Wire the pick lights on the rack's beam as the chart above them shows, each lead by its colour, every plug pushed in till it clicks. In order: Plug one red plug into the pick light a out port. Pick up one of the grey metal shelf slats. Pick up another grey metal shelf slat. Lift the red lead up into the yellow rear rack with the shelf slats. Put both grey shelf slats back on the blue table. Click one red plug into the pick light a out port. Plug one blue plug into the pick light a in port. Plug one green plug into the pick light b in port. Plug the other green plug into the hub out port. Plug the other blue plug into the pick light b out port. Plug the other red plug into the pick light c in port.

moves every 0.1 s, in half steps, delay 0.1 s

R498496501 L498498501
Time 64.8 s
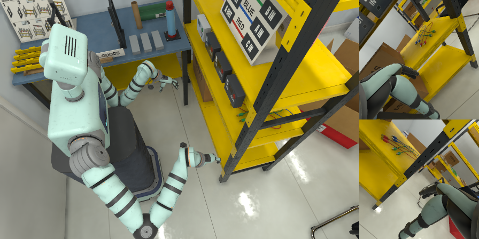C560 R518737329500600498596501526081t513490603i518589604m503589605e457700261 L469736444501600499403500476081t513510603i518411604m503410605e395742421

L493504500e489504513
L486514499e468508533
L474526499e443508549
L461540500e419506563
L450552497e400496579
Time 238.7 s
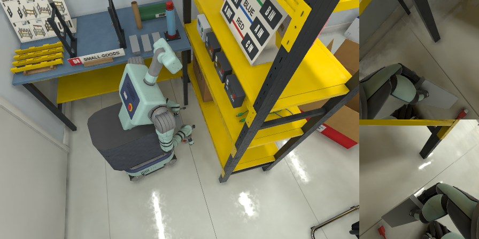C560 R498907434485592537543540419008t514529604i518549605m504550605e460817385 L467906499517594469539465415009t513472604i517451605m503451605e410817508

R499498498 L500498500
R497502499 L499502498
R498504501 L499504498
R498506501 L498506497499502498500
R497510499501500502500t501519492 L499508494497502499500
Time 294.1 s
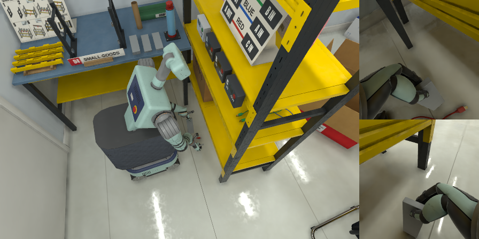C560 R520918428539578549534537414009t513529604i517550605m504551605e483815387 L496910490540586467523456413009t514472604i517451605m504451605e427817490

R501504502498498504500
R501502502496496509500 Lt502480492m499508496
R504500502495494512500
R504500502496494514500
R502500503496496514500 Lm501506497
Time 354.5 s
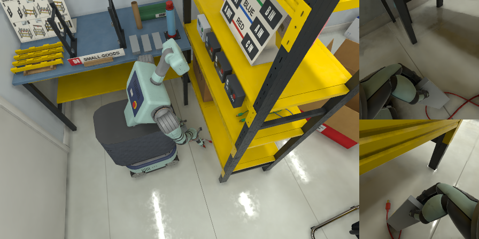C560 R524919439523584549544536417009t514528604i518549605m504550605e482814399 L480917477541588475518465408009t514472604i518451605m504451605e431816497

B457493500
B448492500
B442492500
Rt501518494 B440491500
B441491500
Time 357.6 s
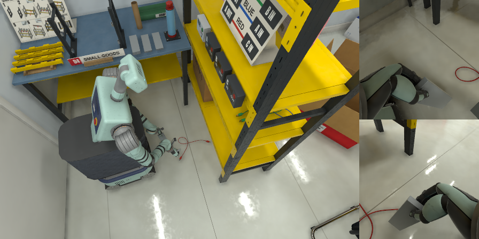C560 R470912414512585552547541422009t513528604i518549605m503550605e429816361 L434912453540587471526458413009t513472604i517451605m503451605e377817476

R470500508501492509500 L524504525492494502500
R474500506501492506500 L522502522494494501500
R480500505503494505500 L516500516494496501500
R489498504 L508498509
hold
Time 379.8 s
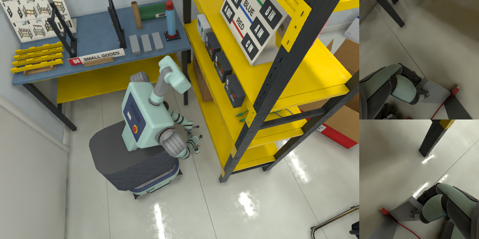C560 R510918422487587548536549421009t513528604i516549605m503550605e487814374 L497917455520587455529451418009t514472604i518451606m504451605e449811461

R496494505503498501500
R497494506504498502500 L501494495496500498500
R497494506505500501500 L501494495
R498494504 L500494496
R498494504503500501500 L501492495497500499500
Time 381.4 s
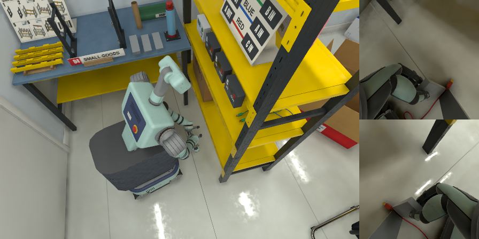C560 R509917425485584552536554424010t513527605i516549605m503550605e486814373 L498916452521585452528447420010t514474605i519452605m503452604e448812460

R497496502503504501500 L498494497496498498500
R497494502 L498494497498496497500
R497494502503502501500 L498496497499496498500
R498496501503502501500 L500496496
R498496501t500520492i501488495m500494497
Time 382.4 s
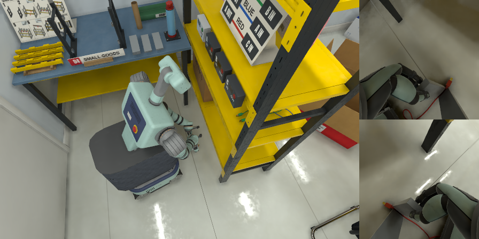C560 R508917426486583554534555423010t512527605i518549605m503551605e485814373 L498916451523584452529446421010t514474605i519452605m503452604e447812460

R498494501 L497492499
R497490499502500499500 L497490499
R496488498503500498500 L496488498498500497500t500479492
R497486499503500498500 L496486498500500496500
R497484499503500498500 L495484499500500496500
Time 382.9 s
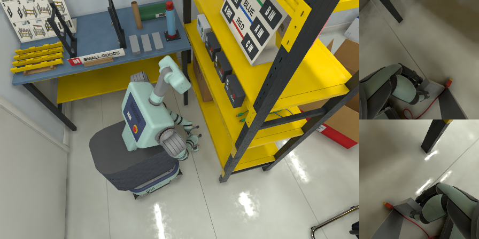C560 R508916426487583554534555424010t512527605i518549605m503551605e484814371 L498915451524584452529446421010t514474605i519452605m503452604e444813460

R496484498504500495500 L495482499500500496500
R495482499504500495500 L496482498501500495500
R495482499504500495500t502520493i499489496m501494498 L496482498500500493500
R495484499504500495500 L496484498500500493500
R495484499504500495500 L496486498500500493500
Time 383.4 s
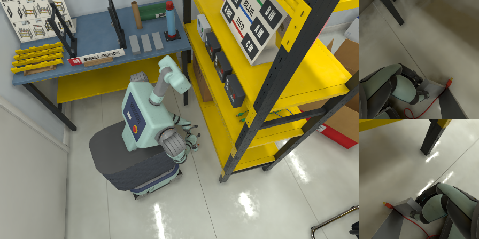C560 R507912425491583556536555425010t512527605i518549605m503551605e481816366 L497911451528584453527446420010t513474605i519452605m503451605e437815461

R495484499505500493500 L495486496500500493500
R494486497505498493500 L495486496500500493500
R494486497506500494500e497502483 L496486498502500492500
R494488497506500494500 L494486497502500492500
R495488499505500493500 L494486497501500490500
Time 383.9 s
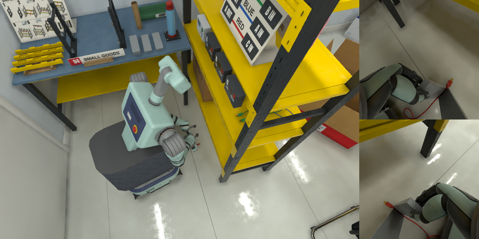C560 R506909425496581558540554426010t512527605i518549605m504551605e478816361 L496908450533583455524447419010t513474605i519452605m503451605e430816461

R495486499505500493500 L495488499501500490500
R495488499507498492500 L495488499501502490500
R495490499507498492500 L494488497501502490500
R494490497505500493500 L494488497501500490500
R495490499505500493500e501502490 L494492497502500492500
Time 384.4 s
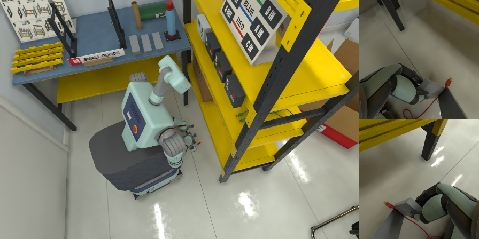C560 R505906424502579561544554428010t512527605i518549605m504551605e474816358 L495906450540581457519447417010t513474605i519452605m503451605e424816461

R496492500506500494500 L496494498500500493500
R497494499e510502494 L496494498500500496500
R499496498502500499500 Lm501505499
hold
R498496501t503520492i499489495 L502498499499500498500
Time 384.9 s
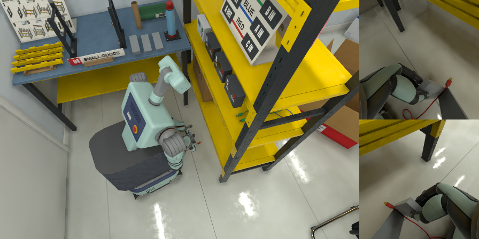C560 R504906424506578562546553429010t512527605i518549605m504551605e475816356 L494905449543580458517448417010t513474605i519452605m503451605e420816460

hold
L500496500
hold
hold
hold
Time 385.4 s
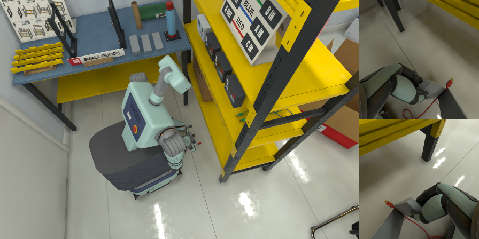C560 R504906424506578562546553429010t513527605i517550605m504551605e475816356 L494905449543580458517448417010t513474604i519452605m503451605e421816460

hold
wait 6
R497492499503498498500 L499492498500500496500
R496488498504498495500 L496488498501500495500t501478492i498510496
R495484499505500493500e497500488 L494484497502500492500
R492480498507500492500 L492480498501500490500
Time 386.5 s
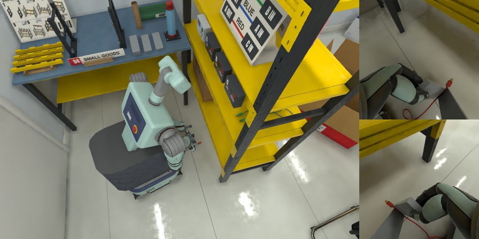C560 R504904424507577563548553430010t513527605i517550605m504551605e474816354 L494904449545579459516448416010t513473604i518451605m503451605e419816459

R492476498506500490500e501500481 L492476498503502489500
R494472497506500490500 L493472495505500488500
R495472499507500492500e505498481 L494470494503500489500e476498507
R495472499507500492500e512498481 L495470496501500490500e482498517
R497470499505498493500e516500484 L496470498500500493500e488498523
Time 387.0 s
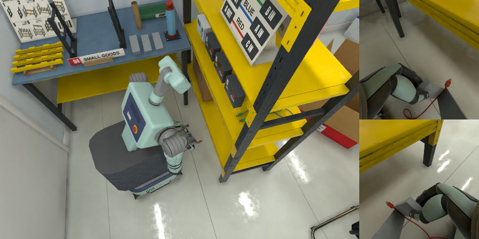C560 R503898423515574566552551432010t513527604i517550605m504551605e474816349 L492897449553576462510450414010t513473605i518451605m503451606e411816459

R500470500 L501470497500500496500e494500529
R503468501503500498500 L504468500500502496500
R505468501503500498500 L505466501500502496500
R506466503 L505466501t502479491m501507497
R506468503e493498492 L504468502
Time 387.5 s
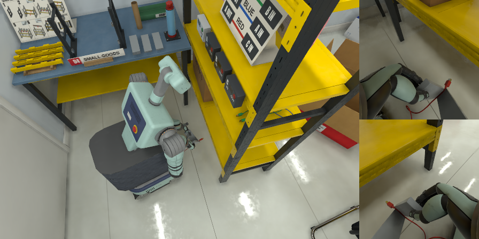C560 R503890423517572567554550433010t513527604i517550605m504551605e475816344 L493889449555575463508451413010t513473605i518451605m503450606e408816464

R504468502 L505468501
R503466501503500498500t501520492 L507468500498500497500
R503466501 L505466501
R504466502 L505466501
R504464502 L506466499e498500497
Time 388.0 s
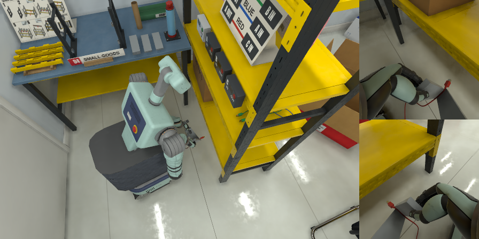C560 R505881424517571568554551433010t513527604i517550605m504551605e474815342 L494881449556574463508450414010t513473604i518451605m504451605e406815466

R503464501 L505464497
R500464500 L503462498
R500464500501498502500 L502464499
R501464502 L502464499498502501500
R501464502 L502464499
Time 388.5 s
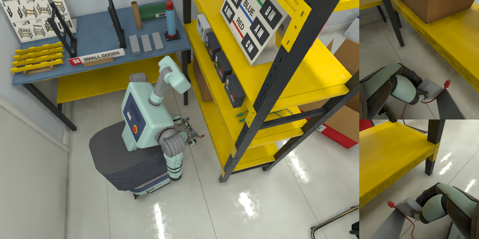C560 R505872424516572568554551433010t513527604i517550605m504551605e474815339 L495871449556574462508450414010t513473604i518451605m504450605e405815466

R503464501 L502464499
R503464501500500500500 L502464499500500500500
R503464501 L502464499
R500462500 L500464500
R500464500 L500464500
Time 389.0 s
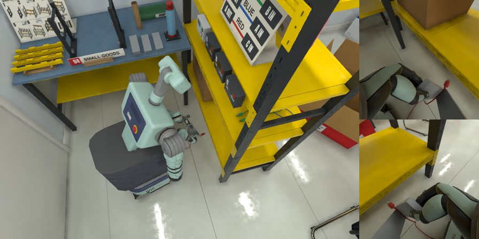C560 R506863424516572567554551433010t513528604i517550605m504551605e474815339 L496862449555575462509450414010t513473604i518451605m504450605e406815468

R500464500 L502464499
R500464500 L502464499
R501464502e511500503 L502464499
R501464502 L502466499
R500464500 L500466500
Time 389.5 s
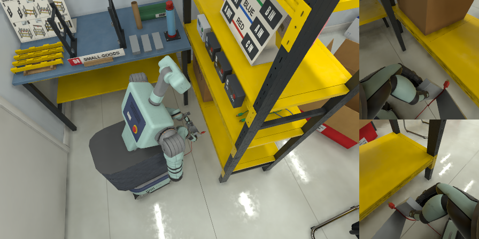C560 R507853424516572567554551433010t513528604i517550605m504551605e475815338 L496853449555575462508450414010t513473604i518451605m504450605e407815469

R500464500 L500464500
R500466500 L502466499
R503466501 L504468500
R504468500 L506468499
R505468501502500499500 L507470500499500498500
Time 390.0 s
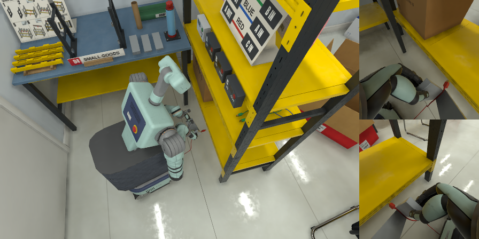C560 R507845424516572567554551433010t513528604i517550605m504551605e476815340 L497844450555575462508450414010t513473604i518451605m504451605e409815470

R506468503503500498500 L510470501
R509470504502502496500 L511470503500502496500
R512472505502502496500 L512470505501504495500
R512474505502502496500 L515472505501504495500
R510474506502502496500 L515476503500502496500
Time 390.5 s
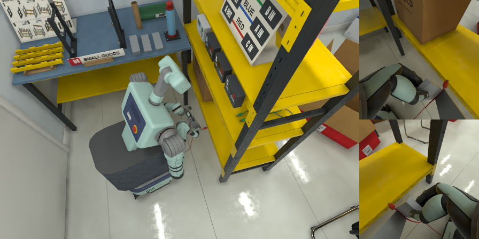C560 R510837425519571568554550433010t513528604i517550605m504551605e477815342 L500837451556573462506451413010t513473604i518451605m504450605e414815472

R511476507504502495500 L515476503500502496500
R510478506504502495500 L512478505501502495500
R507484505 L509484504
R504488502501500497500 L506488503501502497500
R501492502 L503492501
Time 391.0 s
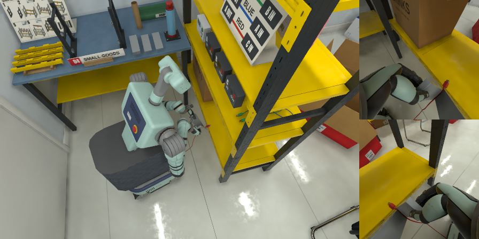C560 R513833426523569569555549432010t513528604i517550605m504551605e478816345 L504832452558572462503452412010t513473604i518451605m504450605e418815473

hold
hold
L499496498
hold
hold
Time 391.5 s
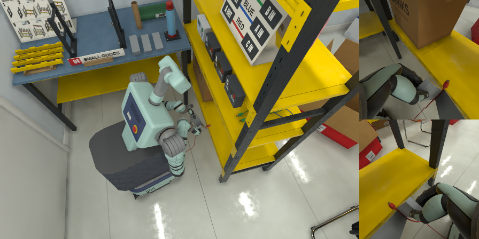C560 R513832427523569568555549432010t513528604i517550605m504551605e478816346 L504832452558572462503452412010t513473604i518451605m504450605e418815473

hold
L501498497
hold
L499496498
hold
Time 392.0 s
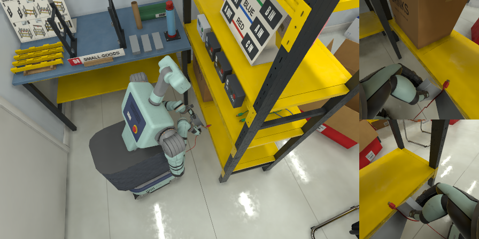C560 R513832427523569568555549432010t513528604i517550605m504551605e478816346 L505832452558572462503452412010t513473604i518451605m504450605e419815473

hold
hold
hold
Rt500520492
hold
